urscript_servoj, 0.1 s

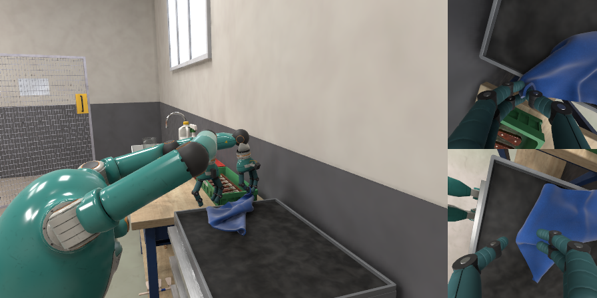R joints 135 37 -87 83 118 -84 53, 475 50 1052, 1 7 -100, 94 35 3, 46, tips 0 -32 145, 12 31 146, -12 31 146. L joints 117 42 -75 41 -89 91 -135, 700 197 1023, 17 0 -99, -92 -35 -16, 0, tips 0 7 145, 12 -4 146, -12 -1 146. Torso joints 424. Camera 203 -1064 1469, 28 94 -19, 96 -29 -2
servoj([2.3513, 0.6453, -1.5143, 1.4473, 2.0545, -1.4694, 0.9199]) # right
rq_move(163) # right
set_thumb([0.000, -0.032, 0.145]) # right
set_index([0.012, 0.031, 0.146]) # right
set_middle([-0.012, 0.031, 0.146]) # right
servoj([2.0441, 0.7328, -1.3011, 0.7169, -1.5500, 1.5956, -2.3517]) # left
rq_move(255) # left
set_thumb([0.000, 0.007, 0.145]) # left
set_index([0.012, -0.004, 0.146]) # left
set_middle([-0.012, -0.001, 0.146]) # left
set_torso([0.424])

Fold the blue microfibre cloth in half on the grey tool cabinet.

servoj([2.3533, 0.5629, -1.5265, 1.3578, 2.0506, -1.4441, 1.0567]) # right
rq_move(162) # right
set_thumb([0.000, -0.016, 0.132]) # left
set_index([0.012, 0.014, 0.137]) # left
set_middle([-0.012, 0.017, 0.136]) # left
